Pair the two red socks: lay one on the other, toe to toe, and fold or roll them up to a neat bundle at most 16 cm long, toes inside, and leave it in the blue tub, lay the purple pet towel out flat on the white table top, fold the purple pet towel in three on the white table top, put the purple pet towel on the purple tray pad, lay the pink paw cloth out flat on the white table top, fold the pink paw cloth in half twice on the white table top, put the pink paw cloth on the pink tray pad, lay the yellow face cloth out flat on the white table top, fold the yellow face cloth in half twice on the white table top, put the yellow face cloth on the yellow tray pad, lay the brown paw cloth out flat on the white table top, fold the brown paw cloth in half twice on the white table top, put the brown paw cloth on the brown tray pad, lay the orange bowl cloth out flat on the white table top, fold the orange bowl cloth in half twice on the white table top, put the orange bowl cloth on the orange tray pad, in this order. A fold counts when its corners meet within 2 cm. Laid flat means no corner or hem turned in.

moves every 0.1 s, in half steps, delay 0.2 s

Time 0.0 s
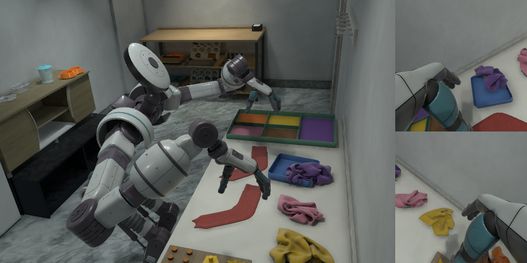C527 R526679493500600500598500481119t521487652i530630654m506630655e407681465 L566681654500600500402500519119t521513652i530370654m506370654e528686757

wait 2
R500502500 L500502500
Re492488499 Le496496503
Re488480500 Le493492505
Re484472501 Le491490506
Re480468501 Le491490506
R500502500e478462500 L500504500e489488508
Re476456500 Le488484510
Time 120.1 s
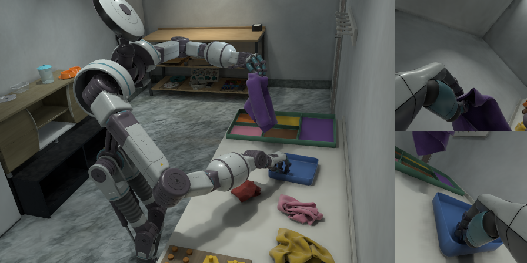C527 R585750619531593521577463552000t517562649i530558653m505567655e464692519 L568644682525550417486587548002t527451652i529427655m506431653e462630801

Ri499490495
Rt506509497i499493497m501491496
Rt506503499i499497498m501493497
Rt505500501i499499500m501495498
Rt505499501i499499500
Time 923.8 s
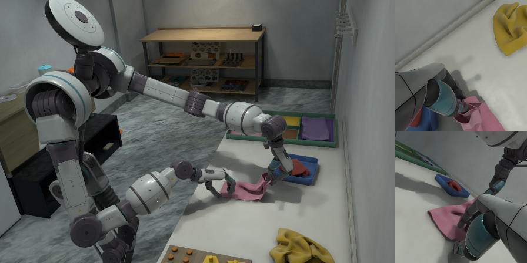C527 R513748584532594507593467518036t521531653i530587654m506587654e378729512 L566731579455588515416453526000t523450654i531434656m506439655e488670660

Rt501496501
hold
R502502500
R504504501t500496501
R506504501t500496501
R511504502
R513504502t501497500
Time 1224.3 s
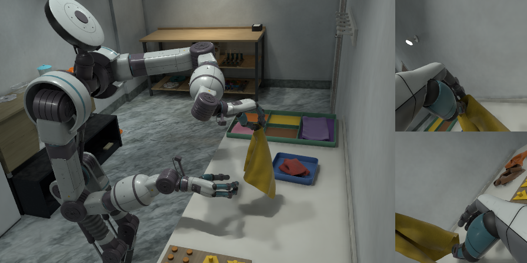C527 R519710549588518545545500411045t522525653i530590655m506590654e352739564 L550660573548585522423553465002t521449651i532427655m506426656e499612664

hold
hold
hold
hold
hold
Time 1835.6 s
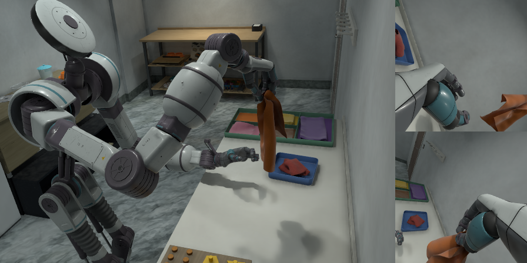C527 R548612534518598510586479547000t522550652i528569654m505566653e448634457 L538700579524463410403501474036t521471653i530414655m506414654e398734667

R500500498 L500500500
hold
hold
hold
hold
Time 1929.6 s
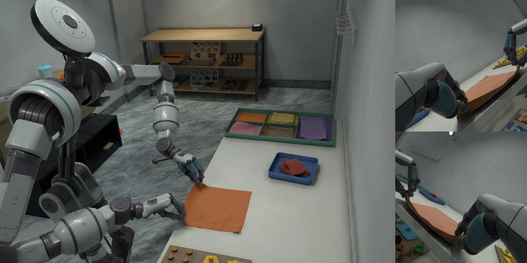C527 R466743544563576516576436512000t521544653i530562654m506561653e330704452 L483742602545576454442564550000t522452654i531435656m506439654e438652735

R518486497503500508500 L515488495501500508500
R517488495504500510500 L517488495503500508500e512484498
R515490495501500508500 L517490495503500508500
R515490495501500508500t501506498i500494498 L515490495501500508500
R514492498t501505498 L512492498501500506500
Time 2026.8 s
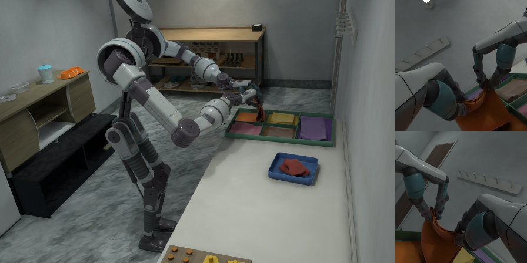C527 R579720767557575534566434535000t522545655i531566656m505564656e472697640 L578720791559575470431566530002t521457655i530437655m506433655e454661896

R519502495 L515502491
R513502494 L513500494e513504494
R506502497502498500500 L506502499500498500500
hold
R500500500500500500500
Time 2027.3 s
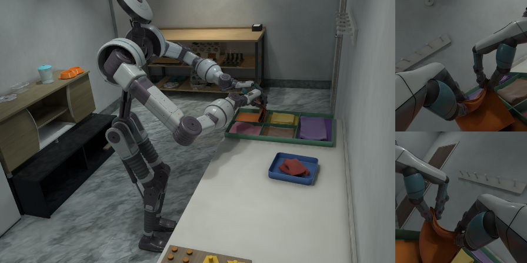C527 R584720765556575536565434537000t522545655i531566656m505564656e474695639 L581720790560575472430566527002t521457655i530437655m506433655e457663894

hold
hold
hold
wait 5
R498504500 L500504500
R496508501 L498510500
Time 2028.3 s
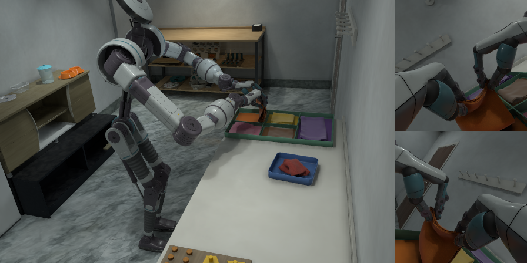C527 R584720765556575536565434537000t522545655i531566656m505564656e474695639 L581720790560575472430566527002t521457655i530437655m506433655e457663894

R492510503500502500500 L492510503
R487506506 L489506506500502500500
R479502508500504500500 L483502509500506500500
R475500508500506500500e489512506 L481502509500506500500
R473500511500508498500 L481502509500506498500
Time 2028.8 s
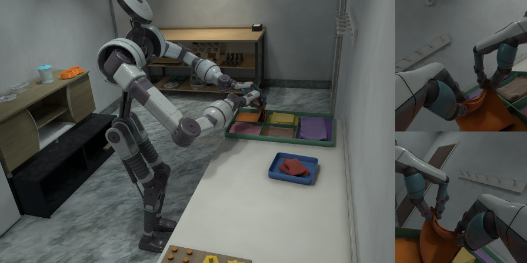C527 R581722766556575535566434536000t522545655i531566656m505564656e471698640 L579722791559575471430566528002t521457655i530437655m506433655e455663895

R475502510500508498500 L481502509500506498500
R475506510500506498500 L481504509500508498500
R477502508500506498500 L483500509500508498500
R477502508500508498500 L483504509500508498500
R477504510500510498500 L486504511500508498500e485496507
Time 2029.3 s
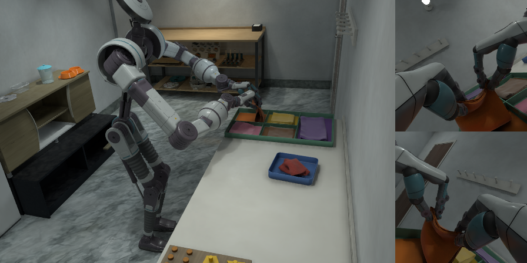C527 R575723769559574532567433532000t522545655i531566656m505564656e467703643 L574722793559574467433567533002t521457655i530437655m506433655e450662897

R477506510500510498500 L488506510500510498500
R479506510500510498500 L492504510500510498500
R485504507500508498500 L491508506500508498500
R489504506500506498500e492510512 L494504503500506498500
L496504503
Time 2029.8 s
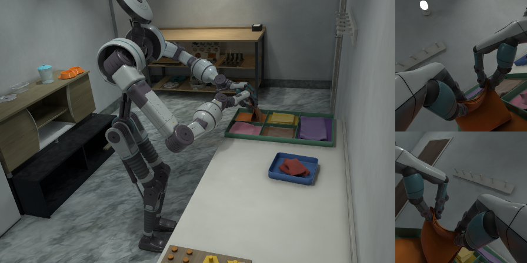C527 R570724771562573527568432527000t522545655i531566656m505564656e462709647 L571723795557573463437568537002t521457655i530437655m506433655e446662898

hold
hold
hold
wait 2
R502496498 L502494498500498502500
R504490497500498502500 L501490496
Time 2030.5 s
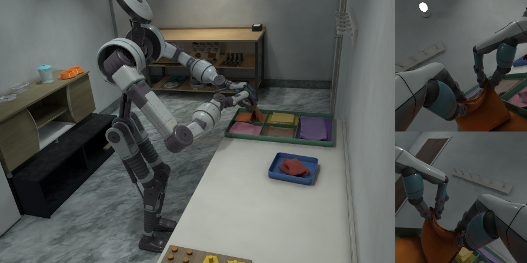C527 R569724771563573526568432525000t522545655i531566656m505564656e461710648 L570724795557573462438569538002t521457655i530436655m506433655e444664898

R508486497500494502500 L503484495500496502500
R511486494500492502500 L505486495500494502500
R517486491501492504500 L509484494500492502500
R521486490501492504500 L511490492501490504500
R523490492500490502500 L513492494500490502500
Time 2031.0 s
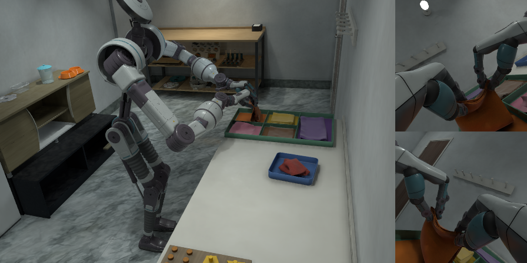C527 R571721770561574529568433528000t522545655i531566656m505564656e465706645 L572721794557574464435567536002t521457655i530437655m506433655e448659899

R523494490500490502500 L513494494500490502500
R523496490500492502500 L513498492500492502500
R523498490500492502500 L514500489502492500500
R523504490500492500500 L516502489502492500500
R525504490500492500500e516478489 L518500489500494500500
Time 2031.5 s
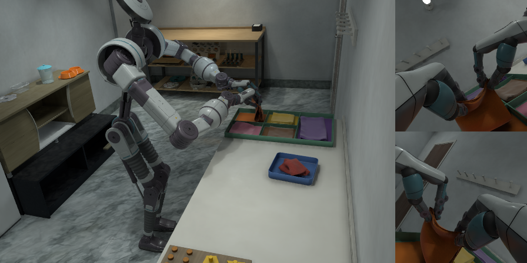C527 R577719768557575534567434534000t522545655i531566656m505564656e470700641 L575720792559575470431566530002t521457655i530437655m506433655e452659897

R525502490500494500500 L519502491500494500500
R523500492500496500500 L519502493
R521502492 L519500493500496500500
R521500492 L519498493
R515500495 L515502495
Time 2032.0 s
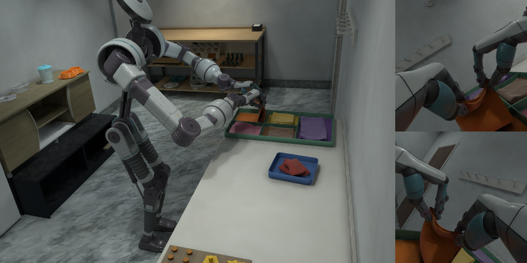C527 R582720766556575536565434537000t522545655i531566656m505564656e472696639 L580720790560575472430566528002t521457655i530437655m506433655e455663895

R511502496 L511502496
hold
L502500500
R500498500
L500500500
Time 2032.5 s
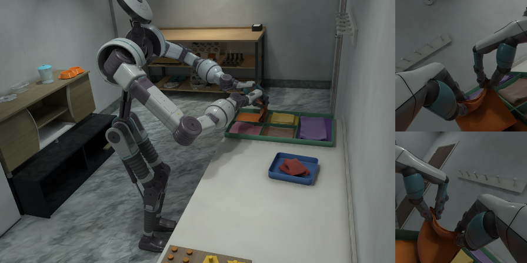C527 R585720765556575536565434537000t522545655i531566656m505564656e474695640 L583720789560575473430566527002t521457655i530437655m506433655e458665893

hold
hold
R496504501 L496502501
R492508501 L492506503
R489510504 L490510504500502500500
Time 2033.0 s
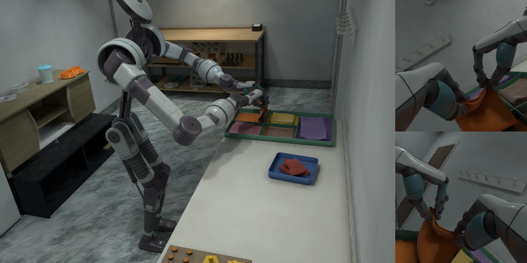C527 R585720765556575536565434537000t522545655i531566656m505564656e474695640 L583720789560575473430566527002t521457655i530437655m506433655e457665893

R487510504e492508501 L489510504
R485512507500504498500 L489512506500504498500
R483512507500508498500 L487512508500506498500e487500506
R479514510500508498500 L487512508500508498500
R479510508500508498500 L490510510499510496500
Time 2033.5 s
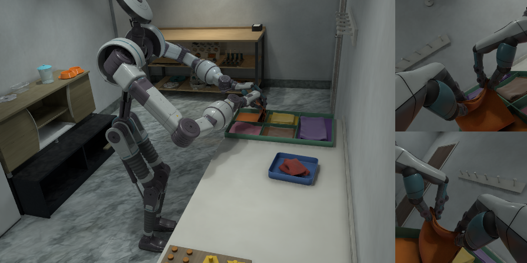C527 R582723766557575535566433535000t522545655i531566656m505564656e470700641 L580723790560575471431566529002t521457655i530437655m506433655e455665894

R479508508500510498500 L491510508499510496500
R479510508502512498500 L489512508500510498500
R479512510500512498500e474530523 L491510506500512498500
R479512508500512498500 L491510506500512500500
R481510507499512496500 L491510506500512500500e473528495
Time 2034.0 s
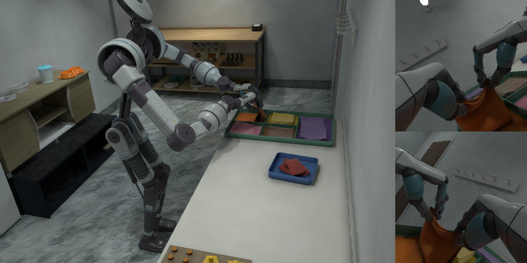C527 R576726768561574530568432529000t522545655i531566656m505564656e464708646 L577726792559573465436568535002t521457655i530437655m506433655e449669894

R479516508500510498500 L490510504500512498500
R481512507500510498500 L490508492497512496500
R483510507500510498500 L492510503500508498500
R483512507500508498500e483518517 L491518516502504500500e421618432
R485508507500508498500 L491512518500504498500
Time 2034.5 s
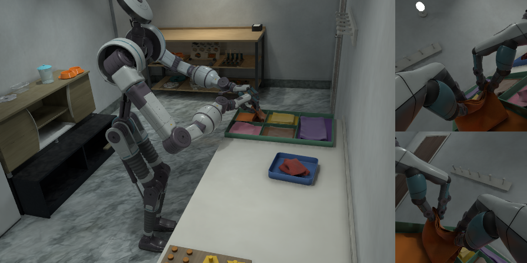C527 R572729769564573524569431523000t522545655i531566656m505564656e458714651 L575728792556572459441569541002t521457655i530437655m506433655e440681890

R487508504500506498500 L490514510498506500500
R489508504500506498500 L495506505500504498500
R494504501 L498502502
R498504500
hold
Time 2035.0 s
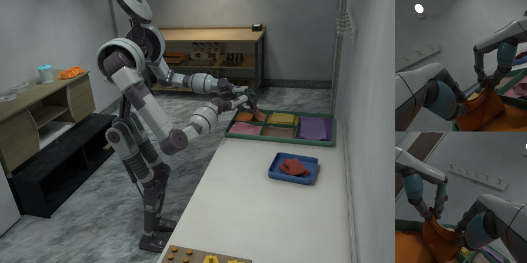C527 R568731771567572520569430519000t522545655i531566656m505564656e454718655 L572731795555572457443570543002t521457655i530437655m506433655e426703876

hold
R500500500
L500500500500502500500
hold
R496502501 L498502500
R492504503500502500500 L496504501500502500500
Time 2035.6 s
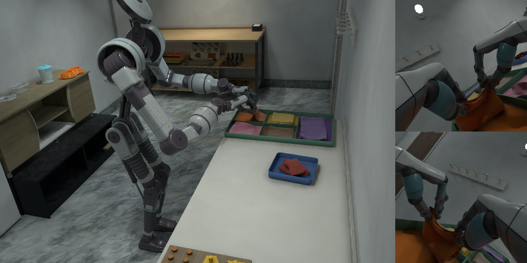C527 R568731771567572520569430519000t522545655i531566656m505564656e454718655 L572731795555572457443570544002t521457655i530437655m506433655e426703875

R489508506500504500500 L492508503500504500500
R487508506500506498500 L491510506500504500500
R485510507500506498500 L489510506500504500500
R483512507500506498500e490510512 L489512506500506498500
R483512507500506500500 L489512506500506498500
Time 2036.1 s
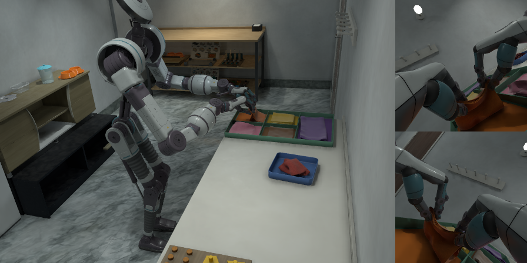C527 R566733772568571518569430517000t522545655i531566656m505564656e450721658 L570733796554572455445570545002t521457655i530437655m506433655e423706873

R485512507498506500500 L490514504500506500500
R485512507498506498500 L491510506500506500500
R485514507500506498500 L491514506500506500500
R483516507500506500500 L489514506500506500500
R483514507500504500500 L489512506500504500500e489516482
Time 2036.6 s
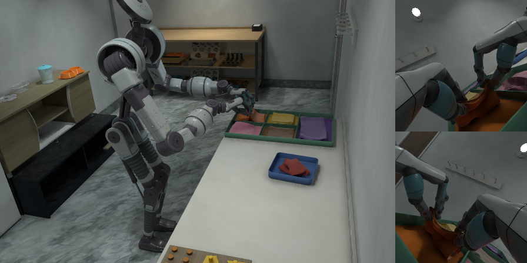C527 R561736773569571514569429514000t522545655i531566656m505564656e447724662 L568736797552571452448570548002t521457655i530437655m506434655e420711869

R485514509500504500500 L489514506500504500500
R485514507500504500500 L490516504500504500500
R487512506500504500500 L493514505500504500500
R489512504500504500500 L491514506
R490510504 L492510503500502500500
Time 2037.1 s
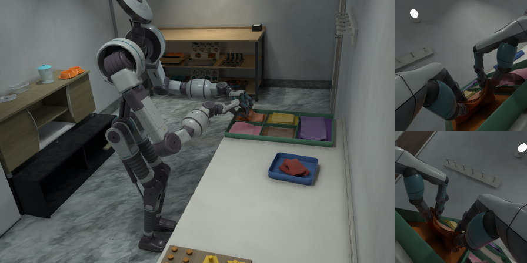C527 R557740775570571512570429511000t522545655i531566656m505564656e443727665 L565740798550571450450571550002t521457655i530437655m506434655e418714865

R492508503500502500500 L494506503500502500500
hold
R500502500
hold
hold
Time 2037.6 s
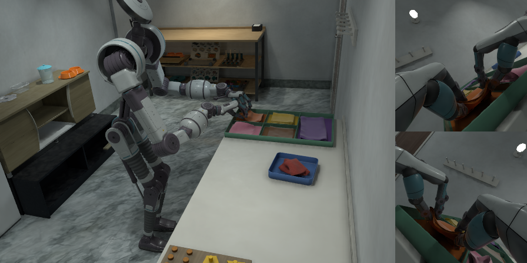C527 R556742775570571510570429510000t522545655i531566656m505564656e441728666 L564741799549571450450571551002t521457655i530437655m506434655e417714864

hold
Rt501516495i498491496m501496497 Lt502483495i500508497m500503498
Rt500508497i499498498m500502498 Lt501491497i500499500m500499499
Rt500500498i499505499m500507499 Lt500498498i500495499m500495499
Rt500498499i500506499m500507499 Lt500499499i500489501m500494500
Rt500497499m500506499 Lt500499499i500488500m500495500
Rm500503500 Li500491498
Rt500499500m500501500 Li500499499
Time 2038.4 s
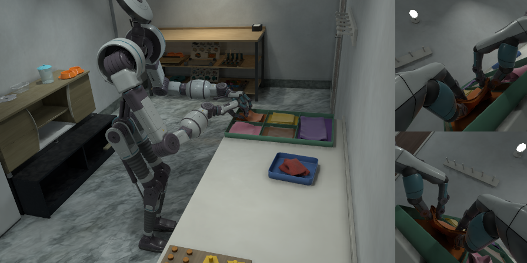C527 R556742775570571510570429510007t522544653i530572655m506571654e441728666 L564741799549571450450571551007t521457654i530430655m506428654e417714864

Rt500499500i500501500m500501500 Lm500501500
R502498500t500496500i500504500m500504500 L502500498t500504500i500499501m500497500
R504496501t500499500i500501500m500501500 L502496498t500502500i500501500m500499500
R506494501t500496500i500503500m500503500 L503494495t500505500i500497500m500496500
R506494501t500499500i500501500m500501500 L505494495t500501500i500501500m501500500
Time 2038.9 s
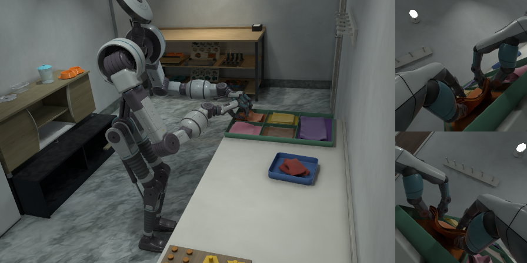C527 R556741775570571510570429510014t521541653i530575655m506576654e442728666 L564741799549571450450571551012t521458653i530425655m506426654e417714864

R506494501t500495500i500504500m500504500 L505494495t500504500i500497500m500497500
R504494501t500499500i500501500m500501500 L503496495t501500500i499500500m500499500
R504496501t500496500i500504500m500504500 L503496495t500503500i500496500m500496500
R504496501t500499500i500501500m500501500 Lt501500500i500499500m500499500
Rt500496500i500504500m500504500 L502496498t500504500i500496500m500497500
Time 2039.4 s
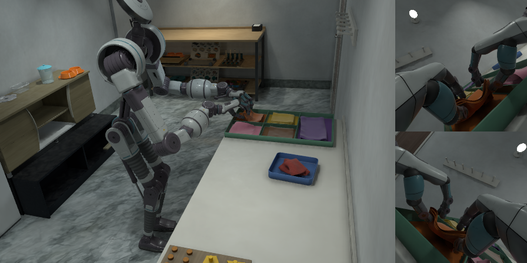C527 R558740776570571510570429510021t521537653i530578655m506578654e443727667 L565740798549571450450571551018t521461653i530423655m506423655e419714865

R502498502t500494500i500506500m500506500 Lt500506500i500494500m500494500
R500500502t500491500i500509500m500509500 Lt500509500i500491500m500491500
Lt500509500i500491500m500491500
Lt500506500m500495500
hold
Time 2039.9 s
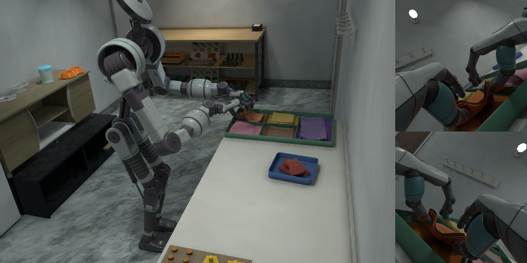C527 R558739776570571510570429510037t521529653i530587655m506587654e443727667 L565739797549571450450571551034t521469653i530415655m506414654e419713865

hold
Lt500499500i500501500
R498500500i500501500 L498500500t500501500i500499500m500499500
R494500501 L494500501i500499500
R490500502 L490500502i500499500
R487500504 L489500504
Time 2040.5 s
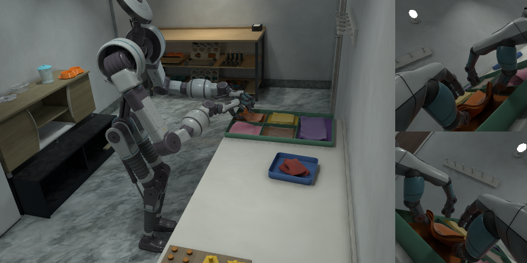C527 R558739776570571510570429510043t521527653i530590655m505589654e443727667 L565739797549571450450571551043t521473653i530410655m506410655e418713865

R485500505e498500498 L487500504
R485500505 L485500505
R487498504 L485500505
R485500505 L485500505
R485496505 L485498505
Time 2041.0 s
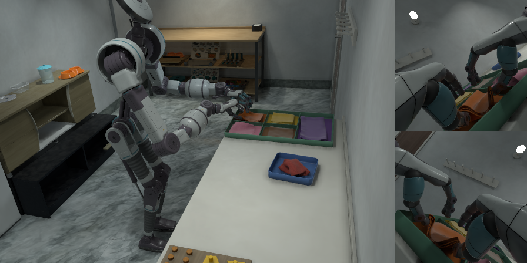C527 R554739777570571510570429510043t521527653i530590655m505589654e441728667 L561739798549571450450571551044t521474653i530410655m506410655e415713866

R487496504 L487496504
R489494504 L489494504
R492490503 L490490502
R492482503 L492482501
R490476504 L492474503
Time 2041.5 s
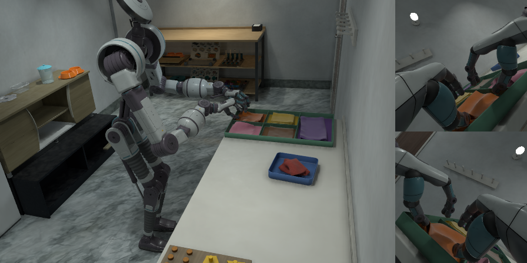C527 R551738778570571510570429510043t521527653i530590655m505589654e440729668 L558738799549571450450571551044t521474653i530410655m506410655e411711868

R487468504e506498497 L489468504
R483464505 L483462505
R481454505 L481454505
R481448507 L479448508e485470529
R487460504 L485462505
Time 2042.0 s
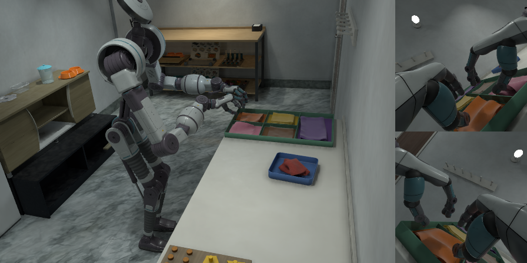C527 R547729779570571511570429510043t521527653i530590655m505589654e440729668 L554729801549571450450570551044t521474653i530410655m506410655e409705875

R494482501 L492484501
hold
L502500500
hold
hold
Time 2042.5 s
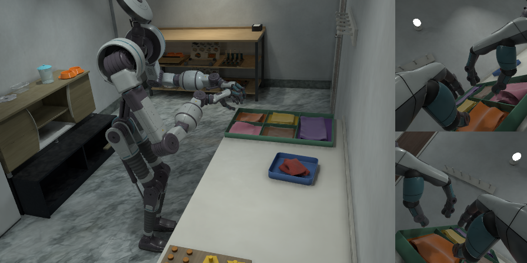C527 R545724780570571510570429510043t521527653i530590655m505589654e440728668 L552724801549571450450570551044t521474653i530410655m506410655e407702877

hold
L498500500
hold
hold
R494498491t500499500m500501500 L498496502
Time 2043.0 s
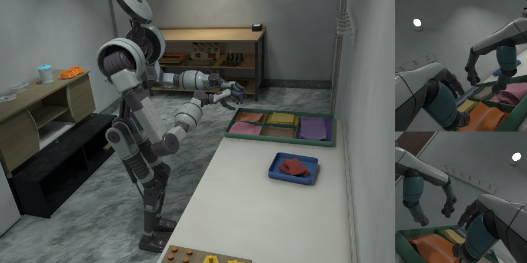C527 R545724780570571510570429510043t521527653i530590655m505589654e440728668 L552724801549571450450571551044t521474653i530410655m506410655e407702877

R490494479t500498500i500501500m500502500e498496476 L497492507t500501500i500499500m500499500
R486490466t500496500i500503500m500504500 L493488509t500503500i500497500m500497500
R484490456t501498500i500501500m500502500 L492488512t500501500i500499500m500499500
R481492449t501496500i500504500m500504500 L490488514t500504500i500497500m500496500
R480490445t500499500i500501500m500501500e481494447 L489486516t501501500i500499500m500499500
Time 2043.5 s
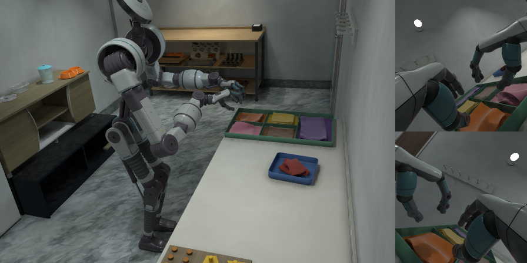C527 R543722773570571510570429510048t521524653i530592655m505592654e438728662 L551722803549571450450571551047t521476653i530408655m506408655e406701878

R478492445t500495500i500505500m500504500 L489486516t501505500i500496500m500496500
R478496445t500499500i500501500m500501500 L491488516t500501500i500499500m500499500
R478500445t500495500i500504500m500504500e474490444 L491490516t500504500i500496500m500496500
R480500443t500499500i500501500m500501500 L491488516t500501500i500499500m500499500
R482500442t500496500i500504500m500504500 L491490516t500504500i500496500m500496500
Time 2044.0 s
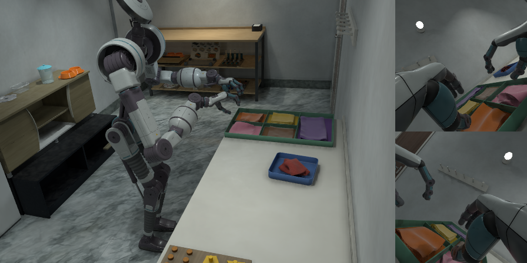C527 R537720759570571511570429510055t521520653i530596655m505596654e432726647 L548718807550571450451571551054t521479653i530405655m506405655e402699880

R480502443t500499500i500501500m500501500e472486446 L493490517t500501500i500499500m500499500
R481500447t500496500i500504500m500504500 L495490517t500504500i500496500m500496500
R484500452t500499500i500501500m500501500 L495494515t500501500i500499500m500499500
R487500462t500496500i500504500m500504500 L496496513t500504500i500496500m500496500
R491500471t500493500i500506500m500506500 L495496509t500507500i500494500m500494500
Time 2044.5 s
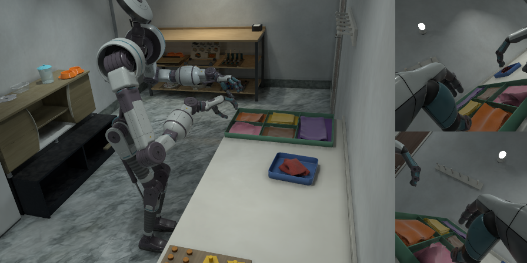C527 R532720744570571511570429510063t521516653i530600655m505600654e424722633 L546716812550571450451571551062t521483653i530401655m506400655e400697881

R495502485t500492500i500508500m500508500 Lt500509500i500491500m500492500
Re503496493
hold
Li500499500
R498498500 L500498502t500501500m500499500
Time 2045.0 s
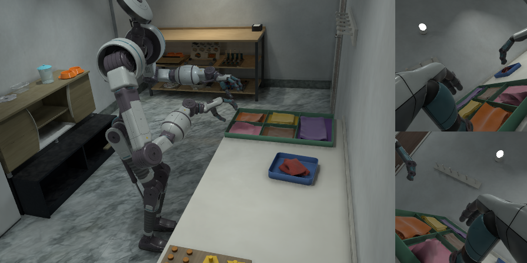C527 R531721741570571510570429510079t521509653i530608655m505608654e423721630 L545715813549571450450571551079t521491653i530392655m506393655e399697881

R493492495t500497500i499503500m501502500 L496494503t500503500i500498500m500497500
R486484490t500499500i499501500m501500500 L491490506t500502500i500499500m500498500
R479476483t500496500i500504500m500504500 L485482509t500504500i500496500m500495500
R472470478t501499500i500501500m500501500 L482478511t500502500i500498500m500498500
R469464475t501496500i500504500m500504500 L478474514t500505500i500495500m500495500
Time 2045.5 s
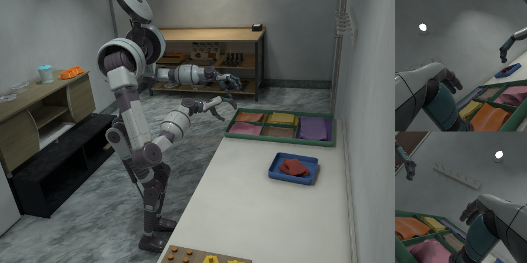C527 R528718739570571510570429510083t521507653i530610655m506609654e421720628 L544713814549571450450571551084t521494653i530390655m506390655e397695882

R467462475t500498500i500501500m500501500e489484469 L478474516t500502500i500498500m500498500e476492502
R467462473t500495500i500504500m500504500 L478474514t500505500i500495500m500495500
R467464473t500499500i500501500m500501500 L478474514t500502500i500498500m500498500
R469466473t500496500i500504500m500504500 L480474514t500505500i500495500m500495500
R470468477t500499500i500501500m500502500 L482474511t500502500i500498500m500498500
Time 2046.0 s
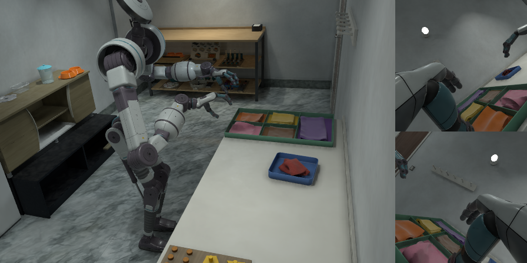C527 R520708732570571511570429510092t521502653i530614655m506614654e417716620 L538706818549571450450571551096t521500653i530384655m506384655e391692884

R477474482t500495500i500504500m500505500 L485480509t501505500i500495500m500495500
R483480487t500493500i500507500m500507500e497488484 L489486508t501507500i500493500m500493500
R492490491t500490500m500510500 L495492505t500509499i500492500m500490500
Rt500490499i500510499m500511500 Lt500508499i500492499m500491500
Rt500493499i500508499m500508500
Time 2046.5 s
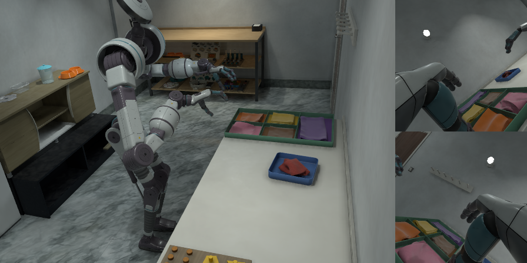C527 R514702727570571511570429510108t521493653i530622655m506622655e415713615 L534701820550571450451571551114t521509653i530374655m505375655e387689885

R500500502
Rm500502500
hold
hold
hold
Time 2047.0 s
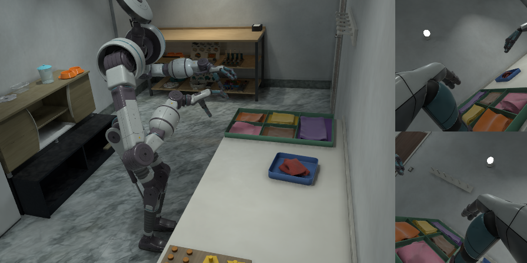C527 R514702727570571510570429510119t521487652i530628654m506630655e415713615 L534701820549571450450571551119t521513652i530370653m505370655e388689885

hold
hold
hold
hold
hold
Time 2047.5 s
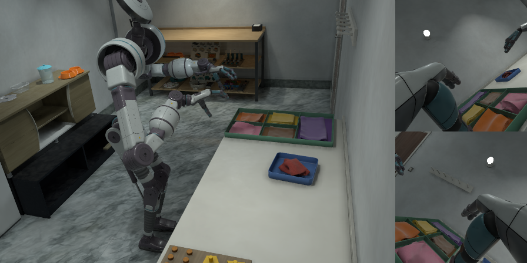C527 R514702727570571510570429510119t521487652i530628654m506630655e415713615 L534701820549571450450571551119t521513652i530370653m505370655e388689885

hold
hold
hold
hold
hold
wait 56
done
